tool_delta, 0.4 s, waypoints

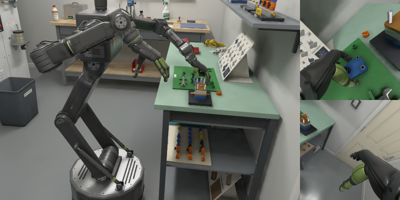R 10 352 919, 1 100 -1, 99 -1 -13, 96, tips 15 -12 123, 21 106 124, 4 106 125, -13 107 122, -28 104 102. L 325 605 1501, 0 100 1, -99 0 14, 75, tips 15 -2 125, 24 -91 126, 6 -91 125, -10 -40 66, -21 -39 59. Base. Camera 1489, 1 44 90, 100 -2 0

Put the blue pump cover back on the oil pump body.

R500500500500500500500 L500500500500500500487t500495500i500507500m500509500r500500500l500500499 B500500500
